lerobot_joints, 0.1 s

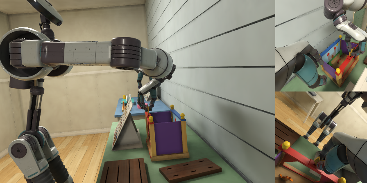R joints 98 25 -96 89 122 -94 -118, 570 -1 1016, -3 10 -99, -100 1 3, 2, tips 21 46 153, 29 67 155, 5 68 154. L joints 125 70 -121 122 -92 37 -150, 584 215 1102, -13 -26 -96, -89 45 0, 38, tips 21 -29 153, 30 -87 154, 6 -87 155. Torso joints 541. Base. Camera 473 -1225 1252, 4 99 -11, 100 -5 -9
{"right_j1.pos": 97.6, "right_j2.pos": 25.0, "right_j3.pos": -96.4, "right_j4.pos": 88.8, "right_j5.pos": 122.2, "right_j6.pos": -94.1, "right_j7.pos": -118.4, "right_grip.pos": 1, "right_thumb_x.pos": 21.2, "right_thumb_y.pos": 45.8, "right_thumb_z.pos": 153.1, "right_index_x.pos": 29.3, "right_index_y.pos": 67.0, "right_index_z.pos": 154.7, "right_middle_x.pos": 5.4, "right_middle_y.pos": 68.3, "right_middle_z.pos": 154.2, "left_j1.pos": 124.8, "left_j2.pos": 69.7, "left_j3.pos": -121.4, "left_j4.pos": 121.8, "left_j5.pos": -91.5, "left_j6.pos": 36.5, "left_j7.pos": -149.9, "left_grip.pos": 32, "left_thumb_x.pos": 21.3, "left_thumb_y.pos": -28.7, "left_thumb_z.pos": 153.1, "left_index_x.pos": 30.2, "left_index_y.pos": -87.0, "left_index_z.pos": 154.2, "left_middle_x.pos": 5.6, "left_middle_y.pos": -86.9, "left_middle_z.pos": 154.5, "t1.pos": 540.8, "forward.pos": 0.0, "left.pos": 0.0, "turn_left.pos": 0.0}

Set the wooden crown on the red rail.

{"right_j1.pos": 97.5, "right_j2.pos": 24.9, "right_j3.pos": -96.4, "right_j4.pos": 88.7, "right_j5.pos": 122.1, "right_j6.pos": -94.0, "right_j7.pos": -118.5, "right_grip.pos": 0, "right_thumb_x.pos": 22.4, "right_thumb_y.pos": 56.5, "right_thumb_z.pos": 149.4, "right_index_x.pos": 29.8, "right_index_y.pos": 59.4, "right_index_z.pos": 152.3, "right_middle_x.pos": 5.6, "right_middle_y.pos": 65.0, "right_middle_z.pos": 152.8, "left_j1.pos": 124.8, "left_j2.pos": 69.7, "left_j3.pos": -121.4, "left_j4.pos": 121.8, "left_j5.pos": -91.5, "left_j6.pos": 36.5, "left_j7.pos": -149.9, "left_grip.pos": 32, "left_thumb_x.pos": 21.4, "left_thumb_y.pos": -28.8, "left_thumb_z.pos": 153.1, "left_index_x.pos": 30.1, "left_index_y.pos": -87.2, "left_index_z.pos": 154.1, "left_middle_x.pos": 5.6, "left_middle_y.pos": -86.6, "left_middle_z.pos": 154.5, "t1.pos": 540.8, "forward.pos": 0.1, "left.pos": 0.0, "turn_left.pos": 0.0}
